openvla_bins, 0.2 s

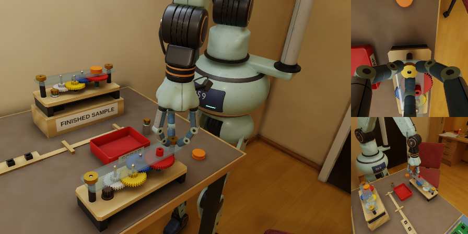R -6 49 638, -10 87 48, 18 49 -85, 20, tips 0 -18 146, 15 10 146, -14 9 146. Base. Camera 452, 10 -87 -48

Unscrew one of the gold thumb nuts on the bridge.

128 128 128 136 52 87 8 128 128 128 128 128 128 128 128 128 128 128 128
